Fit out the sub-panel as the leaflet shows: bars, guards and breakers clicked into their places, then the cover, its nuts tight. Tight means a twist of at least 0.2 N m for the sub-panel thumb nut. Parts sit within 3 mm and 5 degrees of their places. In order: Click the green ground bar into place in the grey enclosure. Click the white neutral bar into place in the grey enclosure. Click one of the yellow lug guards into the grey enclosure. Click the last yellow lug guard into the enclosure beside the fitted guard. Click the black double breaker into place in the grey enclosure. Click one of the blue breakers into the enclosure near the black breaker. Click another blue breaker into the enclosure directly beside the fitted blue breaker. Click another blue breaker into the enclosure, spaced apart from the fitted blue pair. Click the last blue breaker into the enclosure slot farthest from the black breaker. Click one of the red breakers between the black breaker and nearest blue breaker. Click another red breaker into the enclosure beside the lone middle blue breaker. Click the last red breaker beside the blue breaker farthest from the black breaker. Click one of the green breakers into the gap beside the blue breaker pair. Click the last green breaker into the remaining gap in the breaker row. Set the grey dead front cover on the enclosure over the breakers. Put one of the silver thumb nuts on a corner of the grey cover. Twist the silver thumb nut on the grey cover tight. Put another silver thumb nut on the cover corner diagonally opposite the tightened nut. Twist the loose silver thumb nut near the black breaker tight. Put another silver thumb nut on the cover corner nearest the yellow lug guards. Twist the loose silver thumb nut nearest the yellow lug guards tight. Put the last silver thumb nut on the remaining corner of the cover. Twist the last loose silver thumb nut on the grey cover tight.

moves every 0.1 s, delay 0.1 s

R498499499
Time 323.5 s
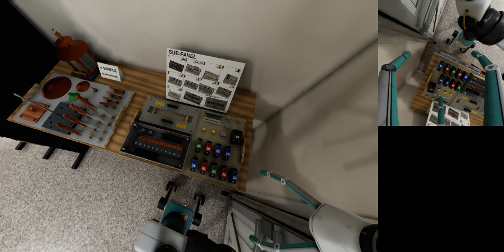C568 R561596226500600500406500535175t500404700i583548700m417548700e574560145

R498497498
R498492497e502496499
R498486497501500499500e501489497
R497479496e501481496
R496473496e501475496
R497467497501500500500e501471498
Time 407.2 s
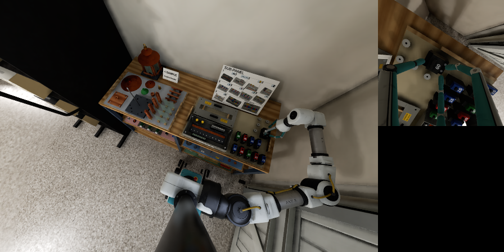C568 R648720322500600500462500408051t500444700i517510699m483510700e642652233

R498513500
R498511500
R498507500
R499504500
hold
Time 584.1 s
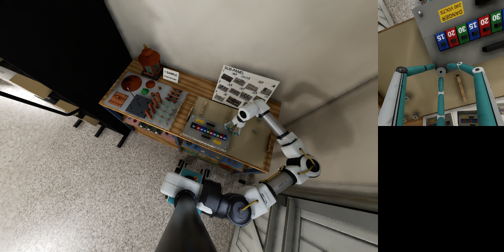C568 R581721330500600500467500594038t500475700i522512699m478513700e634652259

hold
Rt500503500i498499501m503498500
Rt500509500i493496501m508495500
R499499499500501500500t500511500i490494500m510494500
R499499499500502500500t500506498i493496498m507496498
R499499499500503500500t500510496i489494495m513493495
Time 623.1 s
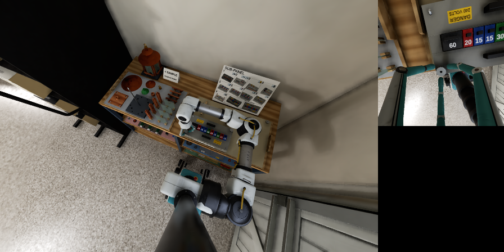C569 R495720326500600500563500422038t500475700i522512700m478512700e581655307

R499500499500424500500
R499500499500424500500
R499500500500424500500
R499499500500425500500
R499499500500425500500
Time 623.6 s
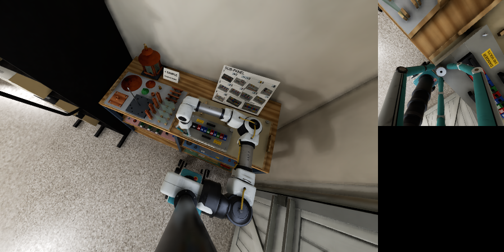C569 R495720326500600500599500516038t500475700i522512700m478512700e581653307

R498499500500425500500
R498499499500424500500
R499499499500424500500
R499499499500424500500
R499500499500424500500
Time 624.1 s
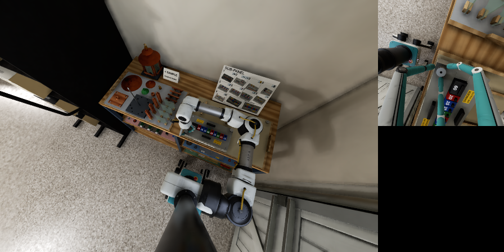C569 R495720326500600500537500593038t500475700i522512700m478512700e582652307

R499500499500425500500
R499500499500425500500
R499499500500425500500
R499499500500428500500
R498499500500447500500
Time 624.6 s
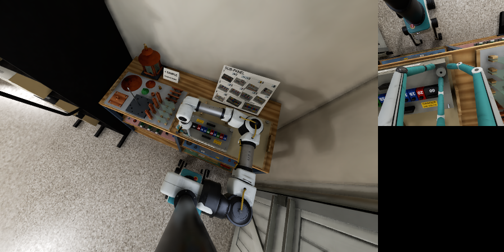C568 R495720326500600500439500579038t500475700i522512700m478512700e582651307

hold
R498499499500487499500
hold
hold
hold
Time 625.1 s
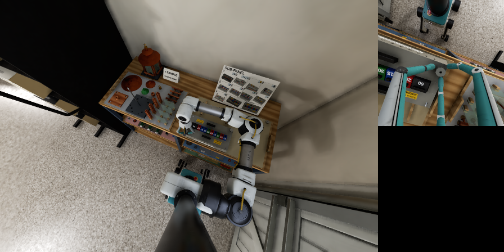C569 R495720326500600500414500552038t500475700i522512700m478512700e581651307

R500499500500501500500t500503500i496498500m503499500
Rt500509500i492495500m508496500
R500499500500503500500t500502499i497499499m502499499
R499500500500504500500t500506498i492495497m508495497
R499500500500505500500t500511496i485492494m515492495
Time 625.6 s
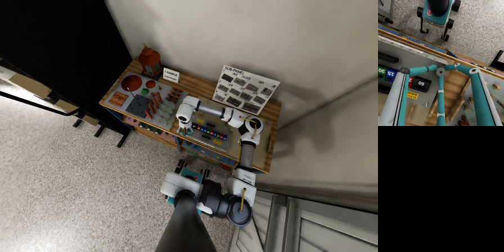C569 R495720326500600500416500554025t500480699i516509699m483510699e582651307

R499500499500510500500t500517495i479488492m521488493
R499499499500528500500t500513497i482490494m517490495
R499499499500548500500m516490494
R498499499500564500500i481490493
R498500499500571500500t500513496i480490493m517489493
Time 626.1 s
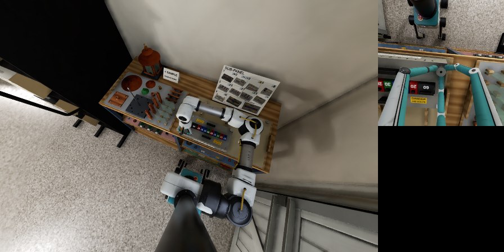C569 R495720326500600500446500584020t500484699i515508699m486509699e582651307

R499500499500574500500i480490492
R499500499500574500500t500515495i479489492m519488492
R499499499500575500500
R499499500500575500500
R499500500500575500500
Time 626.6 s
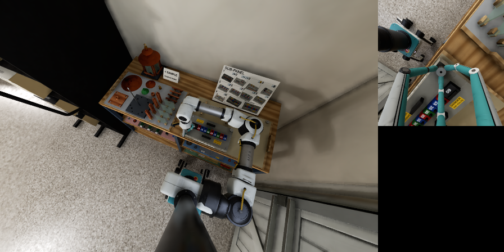C569 R495720326500600500544500590020t500484698i515508699m486509699e582652307

R499500500500575500500e499507500
R499500499500575500500
R499499499500575500500
R499499499500575500500
R499499500500575500500i478490491
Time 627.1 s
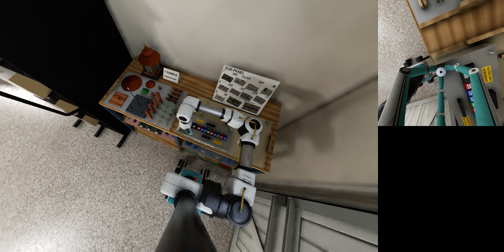C569 R495720326499600500600501509020t500484698i515508699m486509699e582654307

R499500500500575499500
R499500499500575499500
R499500499500575500500
R499499499500575500500
R499499499500575500500
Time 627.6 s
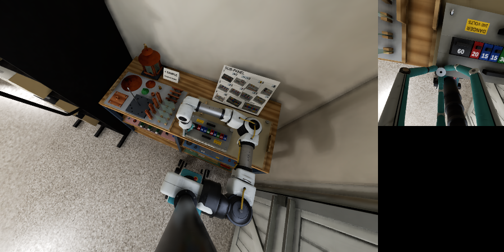C569 R495720326500600500559500419020t500484698i514508699m486508699e582655307

R499499499500575500500
R498500499500575500500
R499500499500575500500
R499499499500575500500
R498499500500574500500
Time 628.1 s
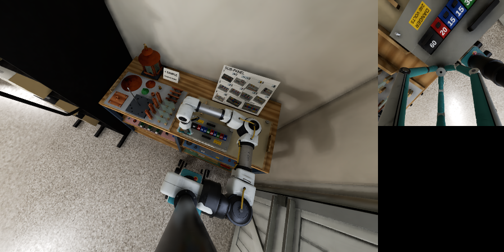C569 R495720326500600500461500408020t500484698i514508699m486508699e582657307

R498499500500574500500
R499500500500575500500
R499500499500575500500
R499500499500571500500
R499499500500552500500
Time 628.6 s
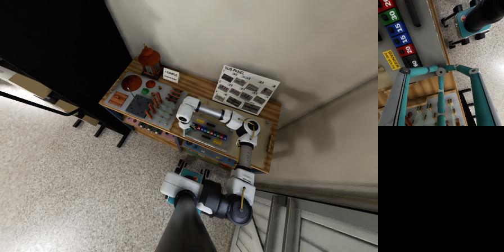C568 R495720326500600500401500485020t500484698i514508699m486509699e581659307

R498499500500530500500
hold
hold
hold
hold
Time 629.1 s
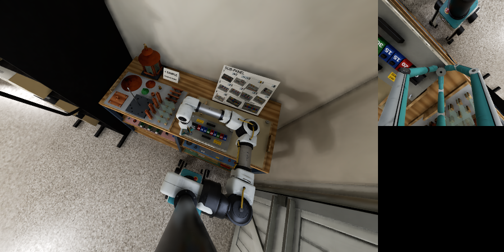C568 R495720326500600500401500511020t500484698i514508699m486508699e581659307

R499499500500499500500t500511496i484492494m515491494
R499499500500494500500t500504499i495497498m505497498
R499499499500475500500t500499500i501500500m499500500
R499500499500453500500t500499500i501501500m499501500
R499500499500437500500t500498500i501501500m499501500
R499500499500429499500t500498500i502501500m499502500
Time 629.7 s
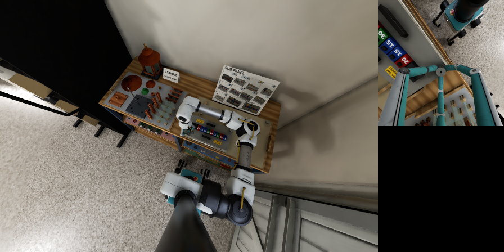C568 R495720326500600500402500480025t500481699i516510699m483509699e581658307

R499499499500426499500t500495500i505502500m496503500
R498499499500425499500m495503500
R498499499500424500500t500496500i504502500
R499499500500424500500
R499499500500424500500
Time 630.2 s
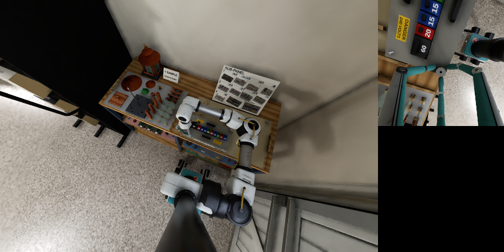C568 R495720326500600500465500406036t500476699i521512699m479512699e581656307

R499499500500424500500t500499501
R499499499500424500500
R499500499500425500500
R499500499500425500500
R499500499500424500500m500500501
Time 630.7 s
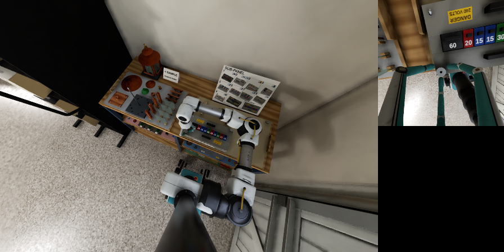C568 R495720326500600500563500423038t500474700i522513699m478513699e582654307

R499499500500424500500
R499499500500424500500
R499499500500425500500
R499499499500425500500
R499499499500424500500
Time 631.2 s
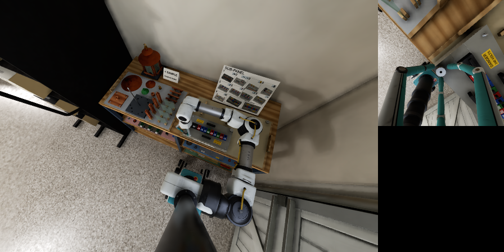C569 R495720326500600500599500516038t500474700i522513699m478513700e582653307

R499499499500424500500
R499499499500424500500
R499499499500424500500
R498499500500425500500
R498499500500425500500
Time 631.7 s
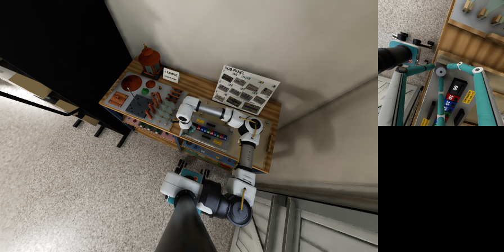C569 R495720326500600500536500593038t500474700i522513699m478513700e582652307

R498500500500425500500
R499500499500424500500
R499499499500424500500
R499499499500428500500
R499499499500447500500
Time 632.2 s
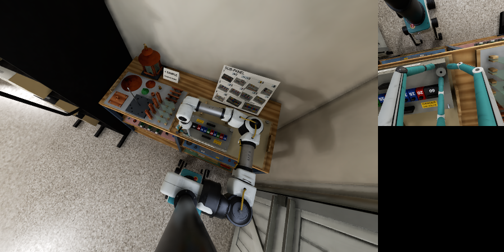C569 R495720326500600500438500579038t500474700i522513699m478513700e582651307

hold
hold
hold
hold
hold
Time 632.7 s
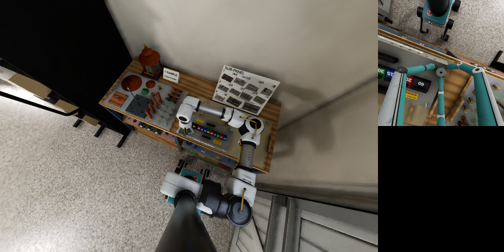C569 R495720326500600500414500552038t500474700i522513699m478513700e582651307

R498499500t500503500i498499501m503498500
R498499500500501500500t500509500i493496501m508495500
R498499500500502500500t500512500i490494500m509494500
R499499500500504500500t500505499i493496498m507496498
R499499500500506500500t500510496i488493495m513492495
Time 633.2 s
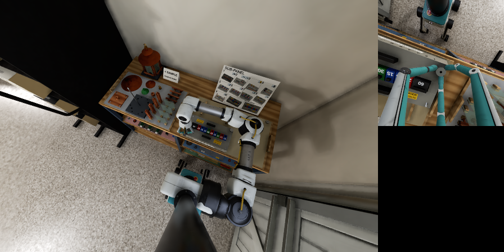C568 R495720326500600500415500553023t500482700i515509700m485509700e582651307

R498500500500511500500t500514494i483490492m519489491
R498499499500528499500i483491493m518489492
R498499499500548499500
R498499499500563500500t500514495i482492493m517488493
R499499499500571500500i482491493
